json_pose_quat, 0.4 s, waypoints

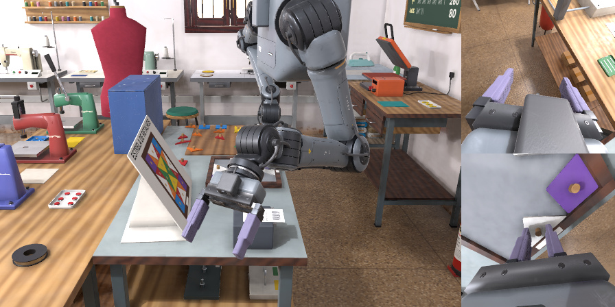R -10 -307 880, -1 0 -100, -74 -67 0, 30. L 306 563 1096, 49 59 -64, 77 -64 0, 94. Base. Camera 372 1196 1489, -14 -93 -34, -99 15 0
{"right": {"position": [-0.010, -0.307, 0.880], "rotation": [0.000, -0.915, 0.403, 0.005], "gripper": 0.030}, "left": {"position": [0.306, 0.563, 1.096], "rotation": [0.178, -0.821, -0.384, -0.383], "gripper": 0.094}, "base": [0.000, 0.000, 0.000]}

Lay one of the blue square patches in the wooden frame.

{"right": {"position": [-0.016, -0.347, 0.910], "rotation": [-0.009, -0.898, 0.441, 0.005]}, "left": {"position": [0.306, 0.563, 1.095]}, "base": [0.001, 0.000, 0.000]}
